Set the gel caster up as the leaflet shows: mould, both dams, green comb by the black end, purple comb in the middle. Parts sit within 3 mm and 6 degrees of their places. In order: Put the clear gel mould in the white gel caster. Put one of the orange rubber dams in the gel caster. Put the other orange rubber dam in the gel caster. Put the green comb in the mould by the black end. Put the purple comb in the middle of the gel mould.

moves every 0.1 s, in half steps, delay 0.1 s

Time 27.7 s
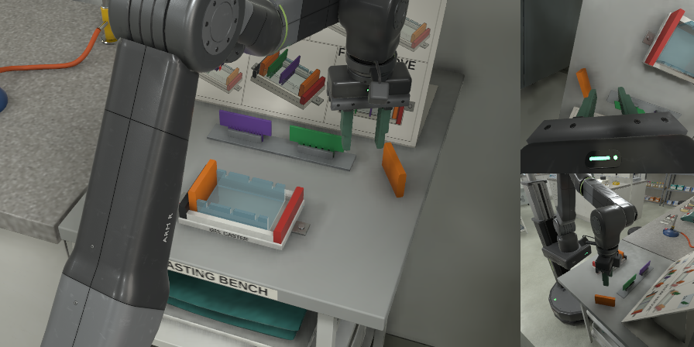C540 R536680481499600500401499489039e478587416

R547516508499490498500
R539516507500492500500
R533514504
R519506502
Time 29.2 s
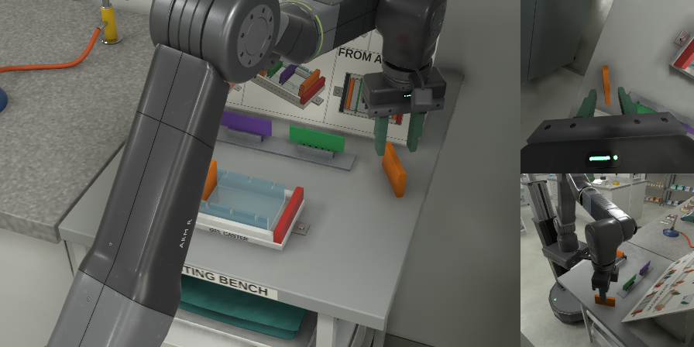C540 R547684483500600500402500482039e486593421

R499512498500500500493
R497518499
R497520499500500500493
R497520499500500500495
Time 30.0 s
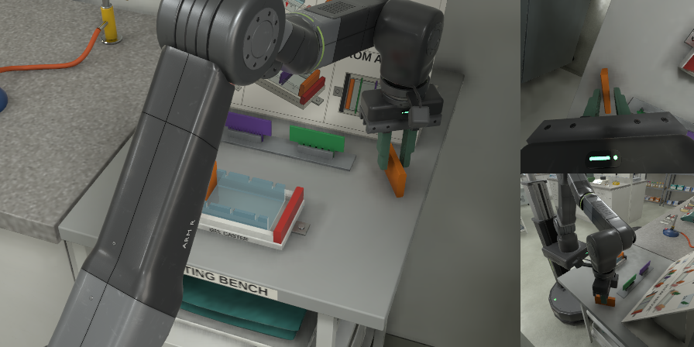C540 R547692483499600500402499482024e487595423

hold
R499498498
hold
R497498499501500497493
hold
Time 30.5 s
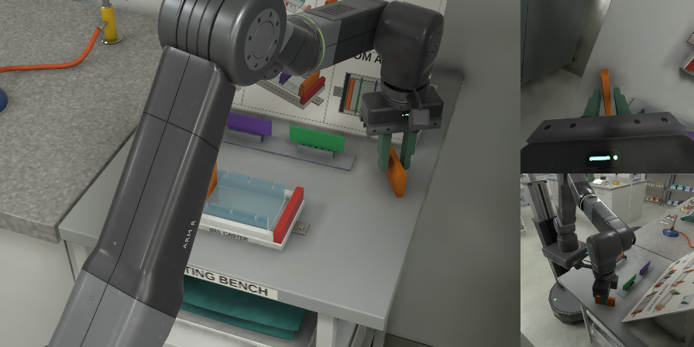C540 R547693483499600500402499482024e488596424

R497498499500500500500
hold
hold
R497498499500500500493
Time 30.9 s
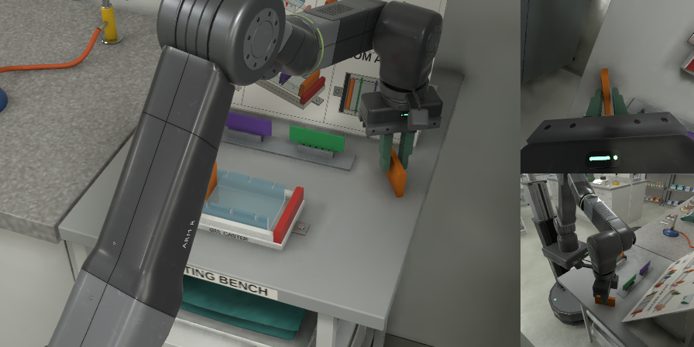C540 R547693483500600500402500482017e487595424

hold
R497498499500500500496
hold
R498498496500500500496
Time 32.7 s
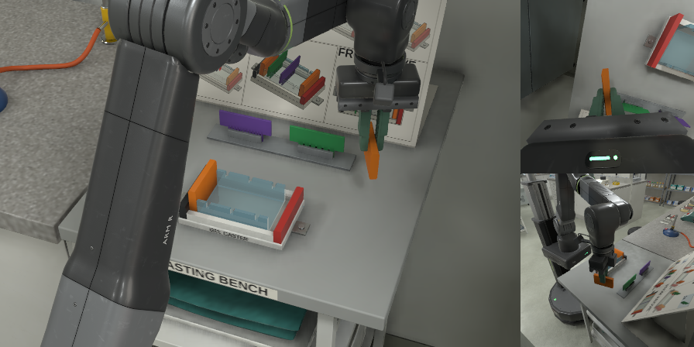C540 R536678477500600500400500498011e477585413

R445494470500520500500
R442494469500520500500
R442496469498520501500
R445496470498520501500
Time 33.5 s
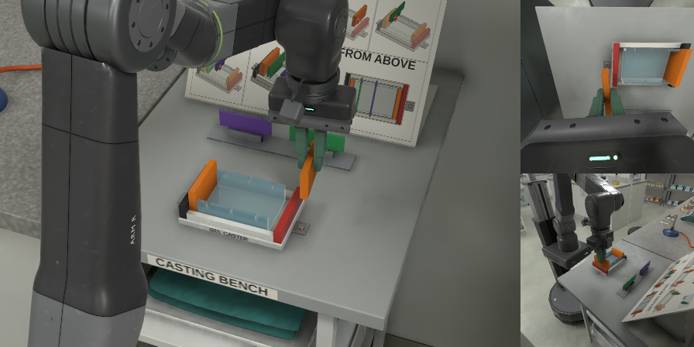C540 R513677464500600500404500528011e463575398

R465512479500510500500
R470514484
R474514488
R483510493
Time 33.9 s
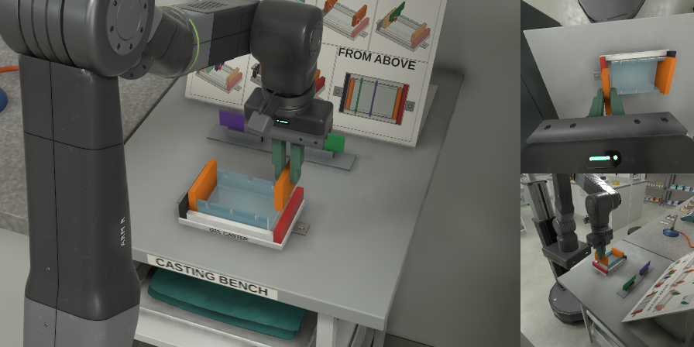C540 R505679460500600500406500535011e460574394

hold
hold
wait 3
R502500499
hold
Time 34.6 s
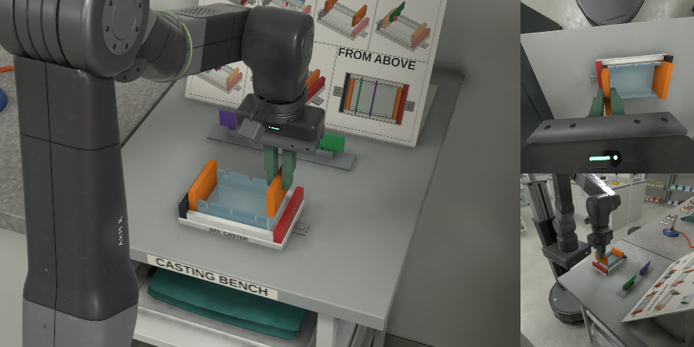C540 R503680460500600500406500535011e459573394

hold
hold
hold
R501500497500502500500
hold
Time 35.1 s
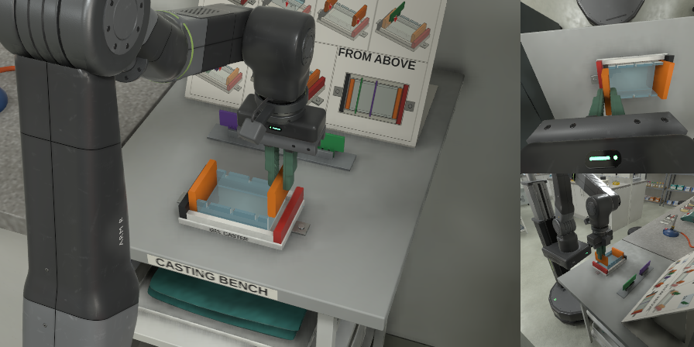C540 R503681460500600500406500535011e459574394

R501500497
R499502498
R499504498
R499506498
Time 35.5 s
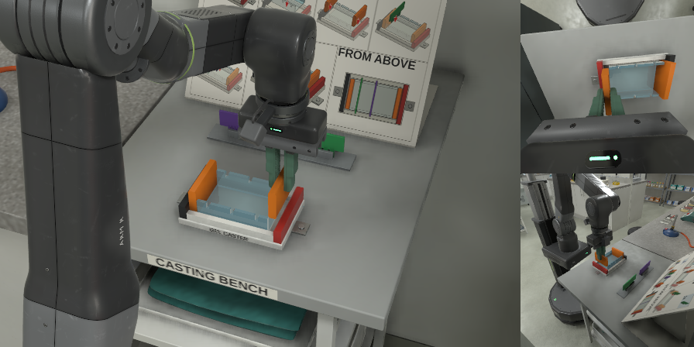C540 R504681459500600500407500536011e460574394

R501508497
R501508497
R499508498
R497508499
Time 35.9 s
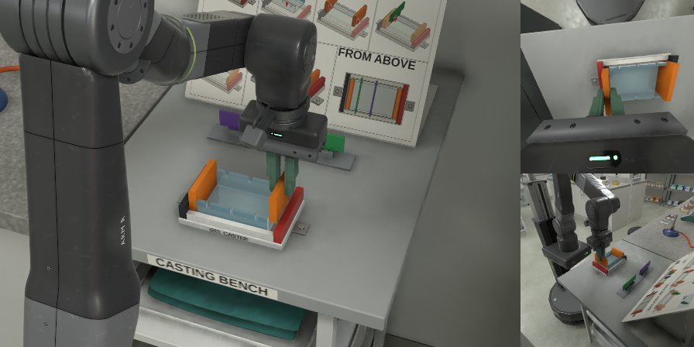C540 R504683459500600500407500536011e460574395

R498508501
R500508500
R499508498
R499498498
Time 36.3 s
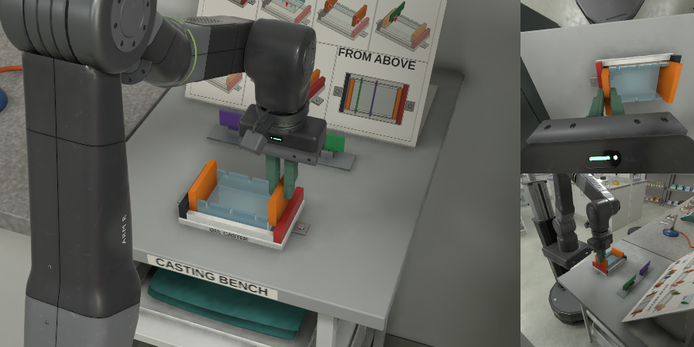C540 R504685460500600500406500535011e460574396

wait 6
R499500498
hold
R498502496
R498504496
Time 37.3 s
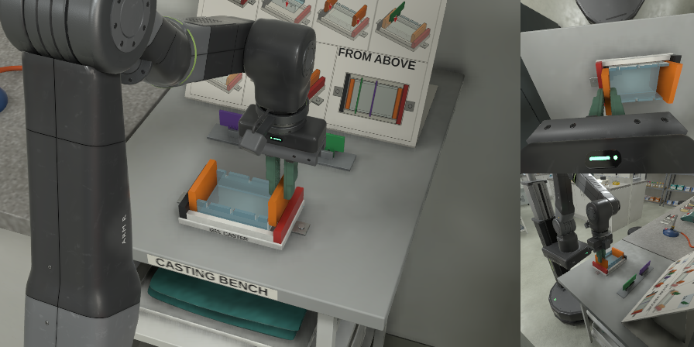C540 R504685460500600500406500535011e460574396

R499508498
R499510498
R499508498
R499506498
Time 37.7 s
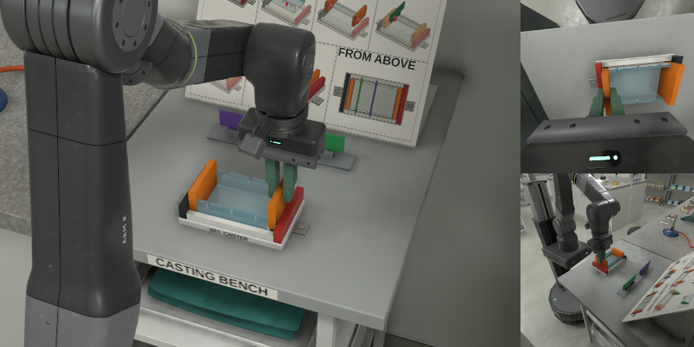C540 R503687459500600500406500535011e461575397

R499506498
R502508499
R502506499
R501504497
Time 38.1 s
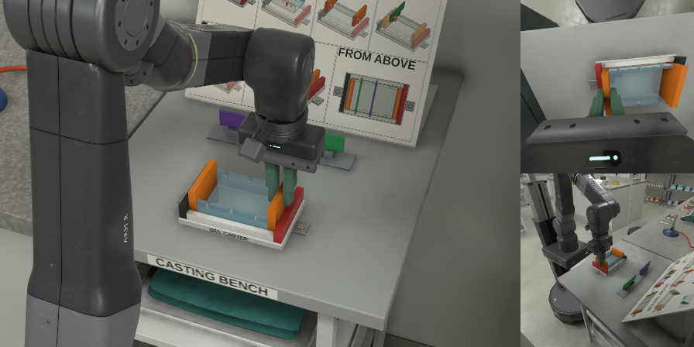C540 R503688459500600500406500535011e461575398

R501504497499500498500
R501506497
hold
R501502497
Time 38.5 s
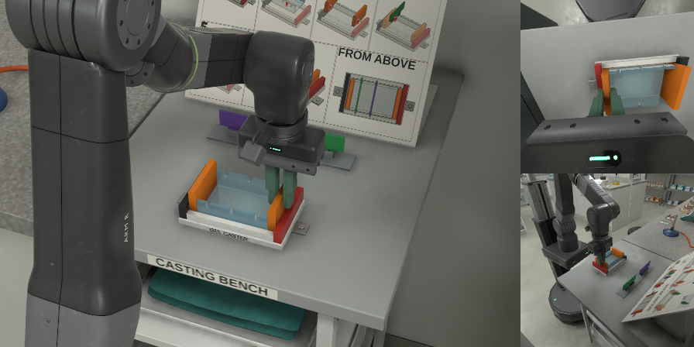C540 R503689459500600500406500535011e461575399

R501502497
hold
R501504497
hold
R499498498
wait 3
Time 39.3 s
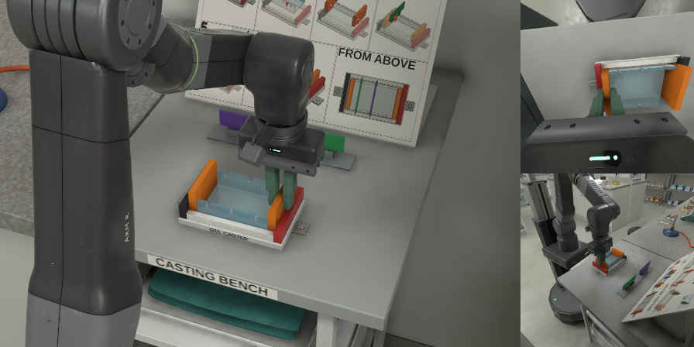C540 R503690459500600500406500535011e461575399

hold
hold
R501500497500500500515
hold
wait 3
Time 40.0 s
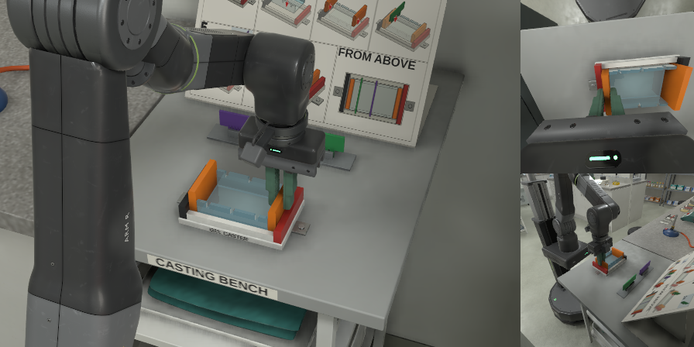C540 R504690459500600500406500535025e461575399

hold
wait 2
R497490499
R497482499
R499476498
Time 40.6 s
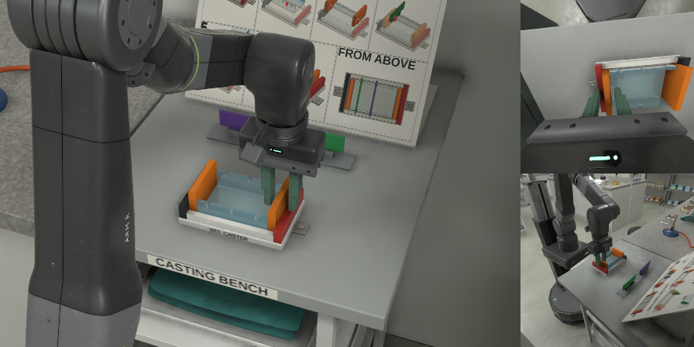C540 R504689459500600500406500535026e461575398

R501476497
R500478500
R500480500
R501482502
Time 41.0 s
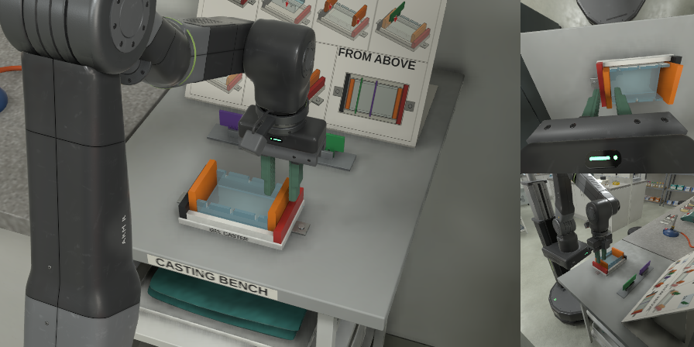C540 R504684459500600500406500535026e460574395

R502484504500496500500
R504486512500484500500
R505488520500474500500
R509490527500470500500
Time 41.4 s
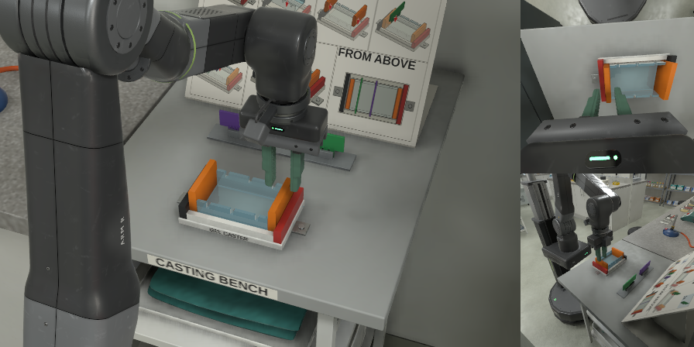C540 R504681461500600500404500528026e460574396

R512492532500468500500
R512494532500466500500
R511498530500464500500
R510498529502464499500
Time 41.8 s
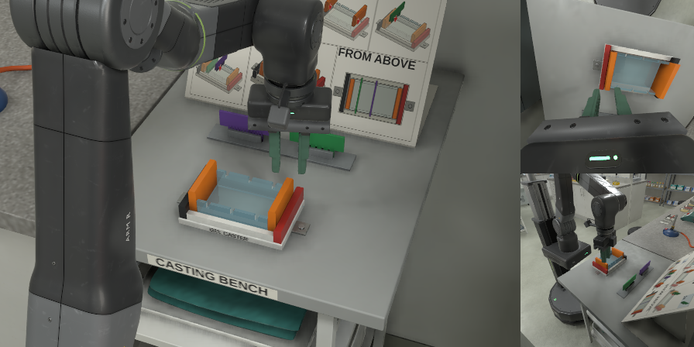C540 R507679467500600500400500507026e462576400

R510498529502464499500
R511498530500464500500
R511500530500464500500
R510500529500464500500
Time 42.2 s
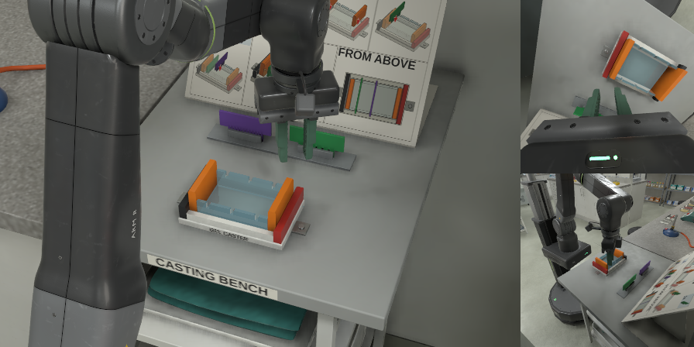C540 R509679474500600500402500479026e464578405

R510498529500462500500
R510498529502462499500
R510498529502464499503
R510498529500466500500
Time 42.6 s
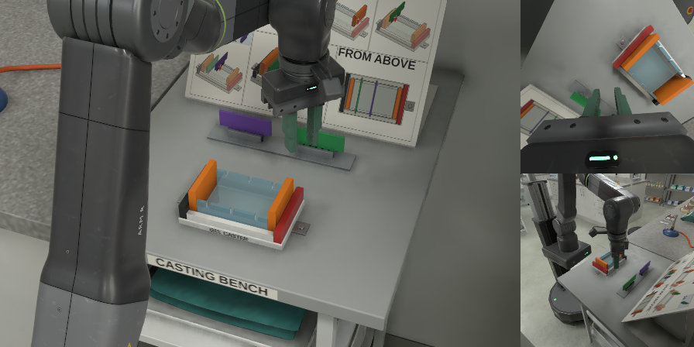C540 R512679481500600500412500452026e466581411

R512500528500466500500
R511502526500466500500
R510498524500466500500
R510498524502468499500
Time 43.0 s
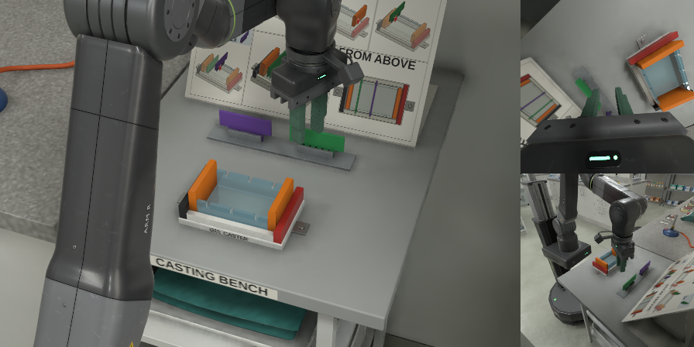C540 R514680487500600500427500431029e468584416

R509498522502468499500
R508502521500470500500
R505506520500472500500
R505510520500474500500
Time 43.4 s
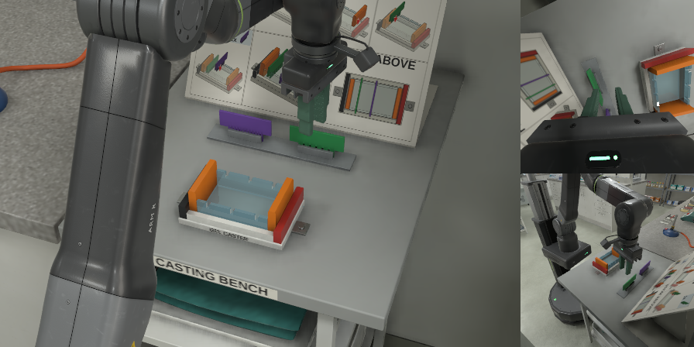C540 R516680493500600500446500416029e470587420

R506510517500474500500
R507510514502480499500
R504512512502486499500
R504510512
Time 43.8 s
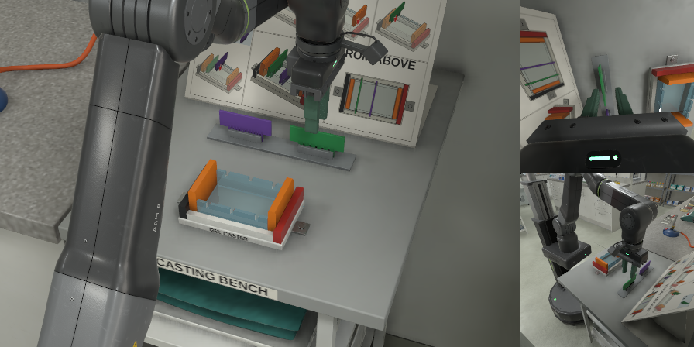C540 R518682497500600500462500407029e471590424

R503508510
R500504504
hold
hold
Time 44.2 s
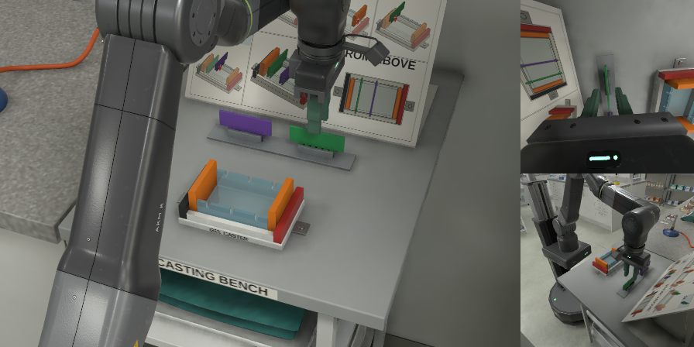C540 R518684499500600500465500406029e472591426

hold
R499506498500500500497
R499512498500500500493
R499516498
R497518499500500500493
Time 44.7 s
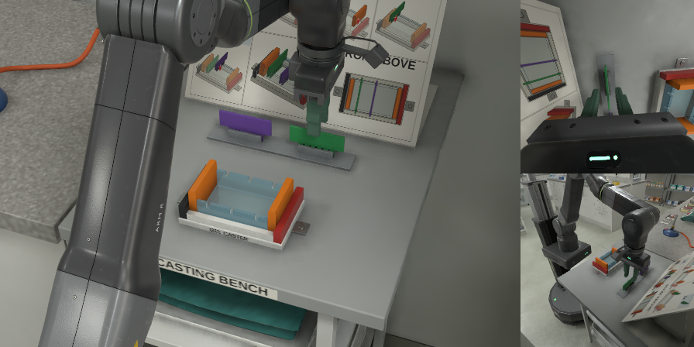C540 R519686499500600500465500406022e472592427

R497520499
R500520500500500500497
R500516500
R498512501
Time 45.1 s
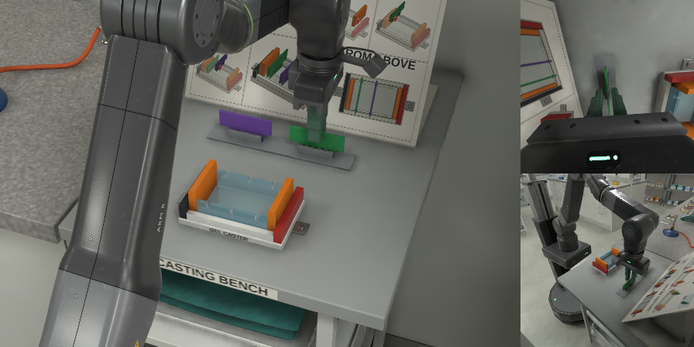C540 R518690499500600500465500406016e473593428

R497506499
hold
hold
hold
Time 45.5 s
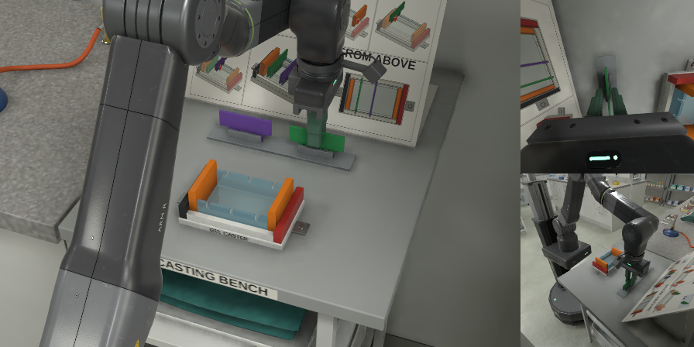C540 R518692499500600500465500406016e473594429

hold
R498498496500500500494
hold
R498498496500500500494
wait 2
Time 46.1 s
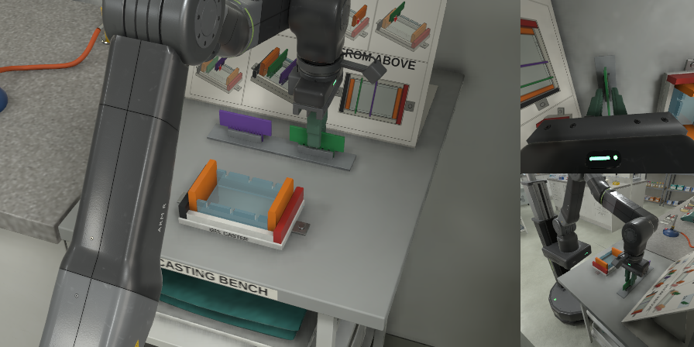C540 R518692499500600500465500406016e473594429

R499500498500500500497
hold
R499498498500500500497
R497498499500500500497
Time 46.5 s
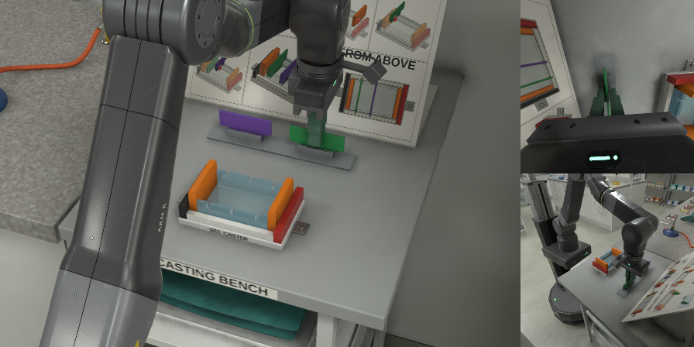C540 R518692499500600500465500406010e473594429

R497498499500500500497
hold
hold
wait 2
R499490498502500499504
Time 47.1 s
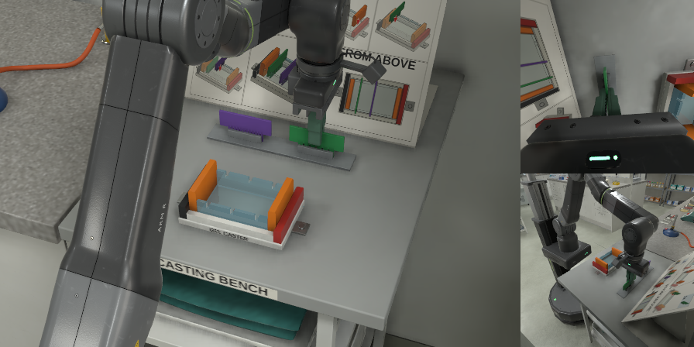C540 R518692499500600500465499406003e473594429

R499482498
R499476498
R499476498
R499474498
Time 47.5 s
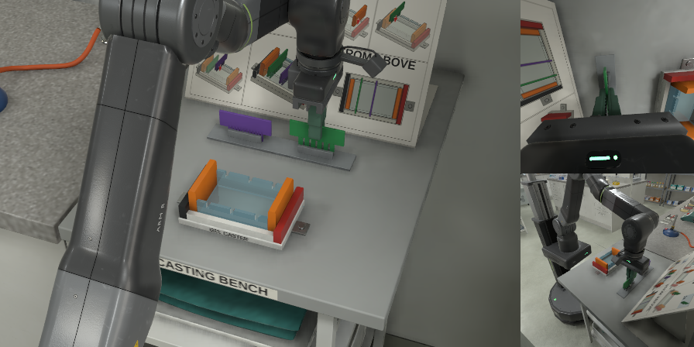C540 R518689499500600500465500406003e472593428

R496470497
R494466496500506500500
R490464494500512500500
R488468490500520500500
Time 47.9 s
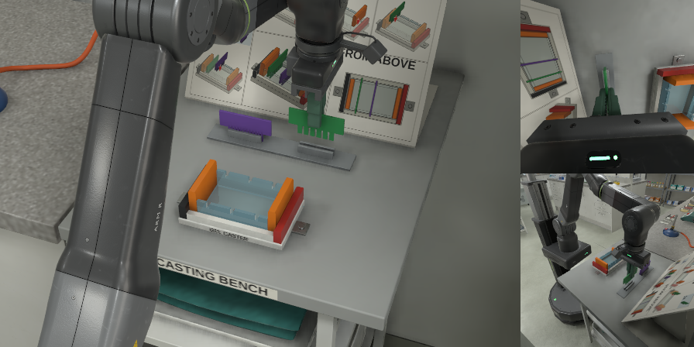C540 R517682499500600500462500407003e471591425

R487472487500528500500
R483476484498532501500
R478480482498534501500
R473482478500534500500
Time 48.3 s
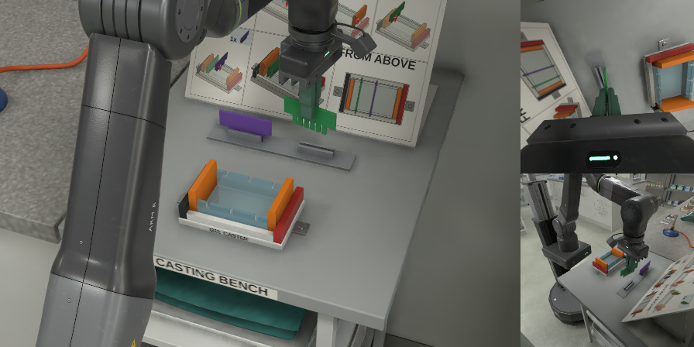C540 R514677496500600500444500417003e469588422

R470484475500534500500
R469486473500536500500
R466494472500536500500
R465498471500536500500
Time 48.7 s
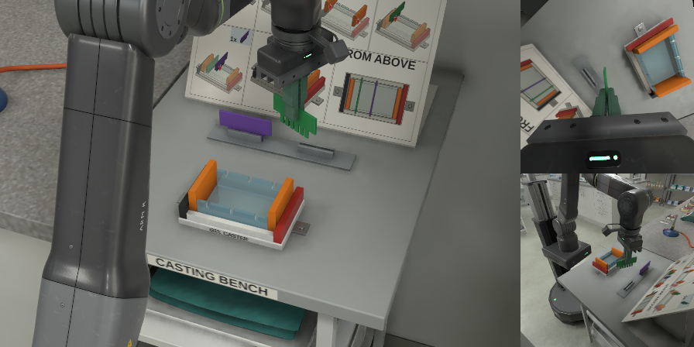C540 R507674490500600500422500438003e464583415

R468498471500538500500
R468498471500538500500
R466498472500538500500
R466498472500536500500
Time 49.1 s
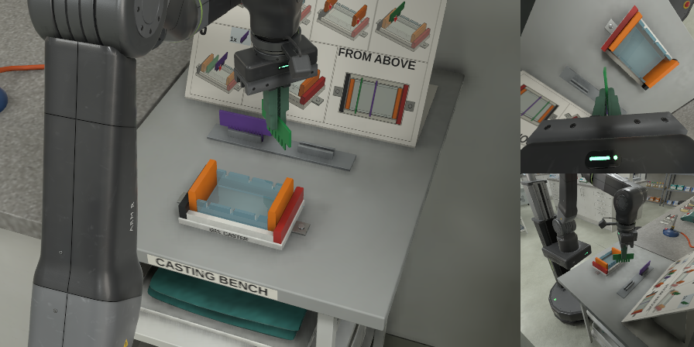C540 R501674485500600500409500459003e461580410

R467498474500536500500
R469498473500538500500
R469498473501538502500
R469498473501536502500
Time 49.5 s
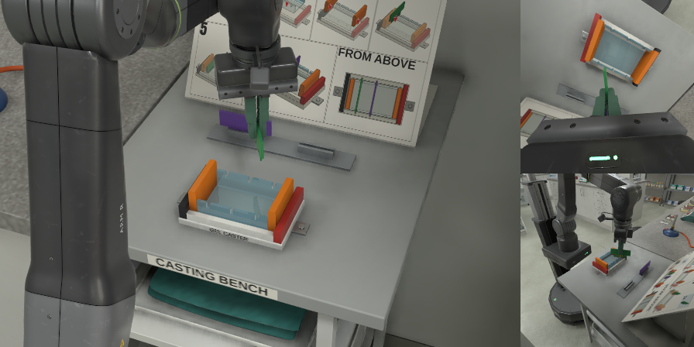C540 R494674479500600500401500487003e458577404

R469498473500534500500
R470500472500534500500
R471502474498534501500
R472506476498532501500
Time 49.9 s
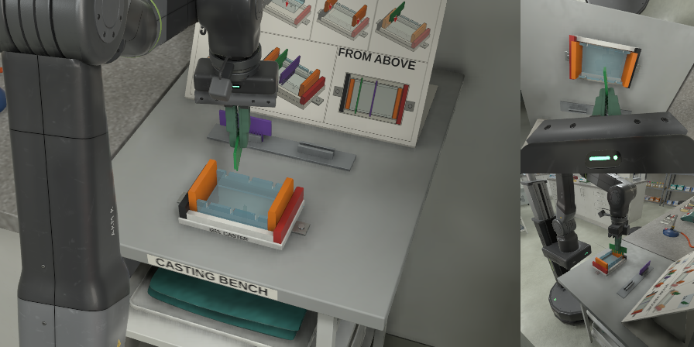C540 R488674474500600500401500513003e455574398

R473510478500530500500
R473514478500524500500
R477516480500516500500
R484518486
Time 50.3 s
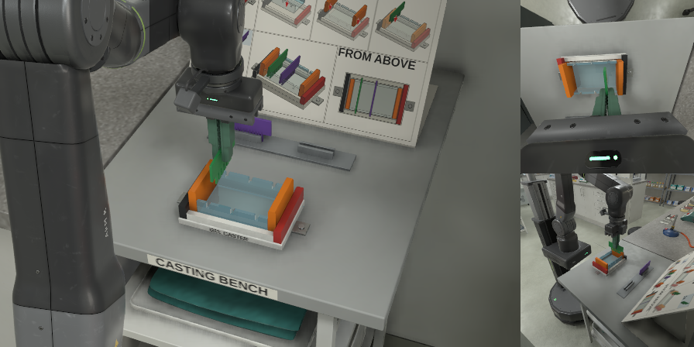C540 R482677469500600500406500533003e453573394

R490518489
R495520494
R496520497
R499522498
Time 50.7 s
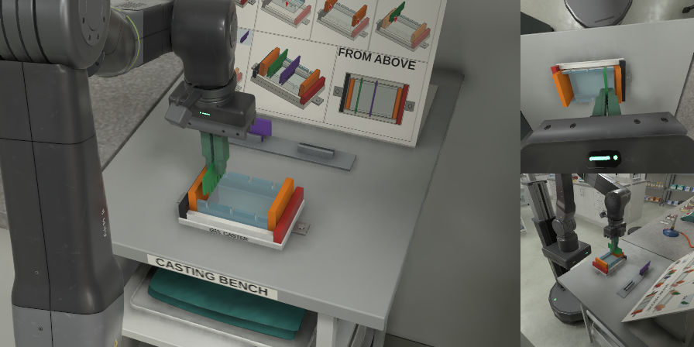C540 R480681468500600500406500535003e452573394

R499520498
hold
R499502498
hold
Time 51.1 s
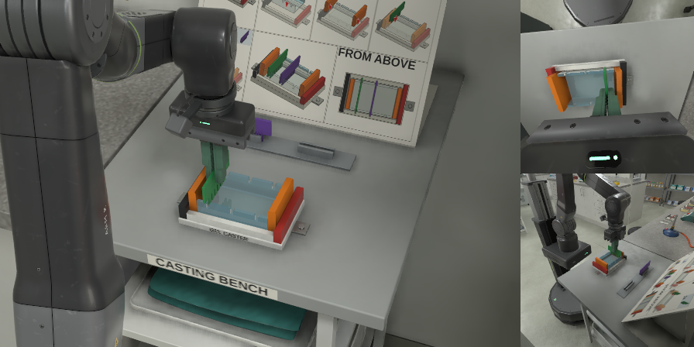C540 R480685468500600500406500534003e452574396

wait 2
R502500499
R501500502
R501502502
R500502500
R499504498
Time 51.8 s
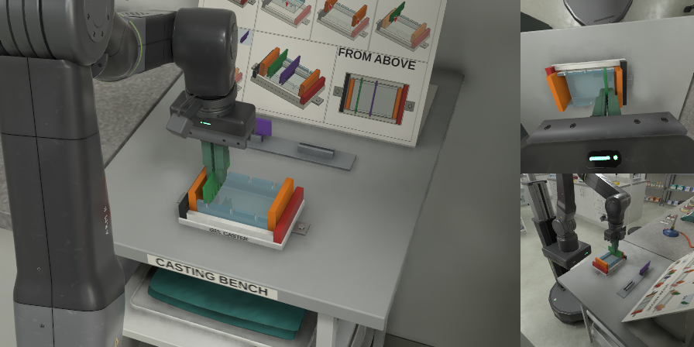C540 R480685468500600500406500534003e453574397

R499504498
R499506498
R499506498
R499504498
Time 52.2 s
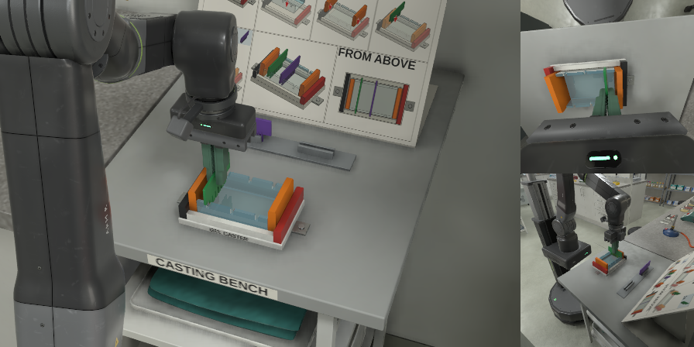C540 R480686468500600500406500534003e453574398

R500504500
R499504498500502500500
R499506498
hold
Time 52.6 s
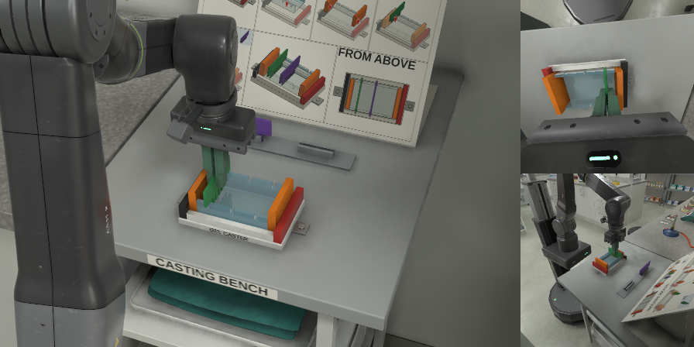C540 R480687468500600500406500535003e453574398

R499502498
hold
R501502497
R501502497
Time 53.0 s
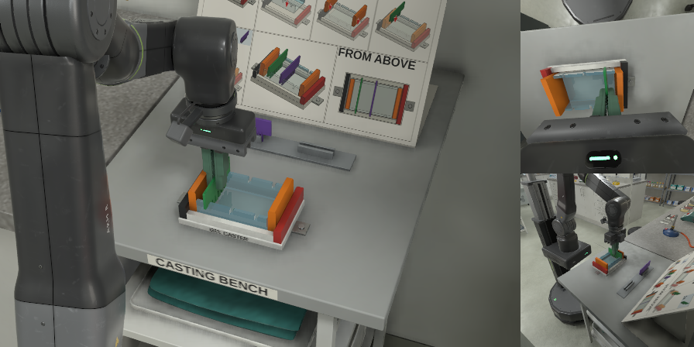C540 R480688468500600500406500535003e453574399

R499502498
hold
hold
hold
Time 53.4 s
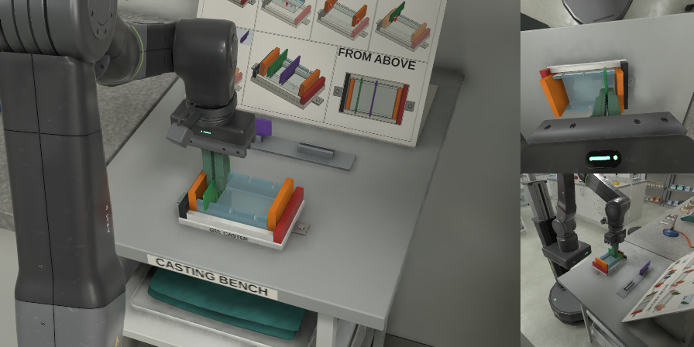C540 R480689468500600500406500535003e453575399

hold
R501500497
hold
R502500499
R500500500
R499502498
hold
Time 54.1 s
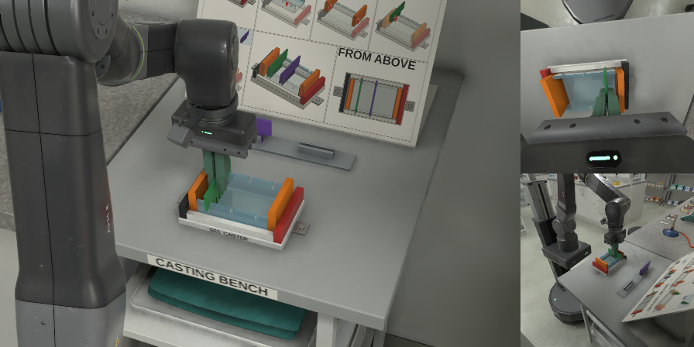C540 R480689468500600500406500535003e453575399

hold
R500498500
hold
hold
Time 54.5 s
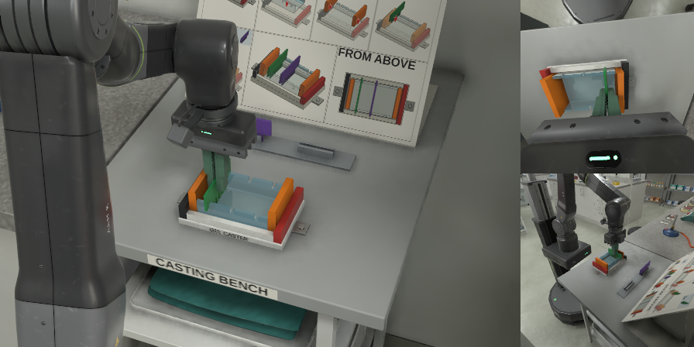C540 R480689468500600500406500535003e453575399

hold
hold
hold
R499500498500500500515
R499500498500500500507
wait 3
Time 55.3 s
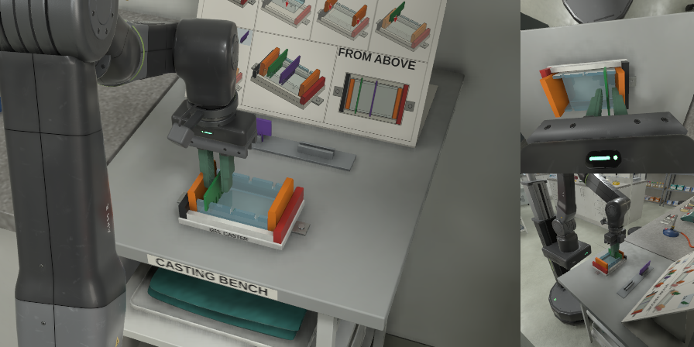C540 R480689468500600500406500535018e453575399

hold
hold
hold
R501490497
R498482496
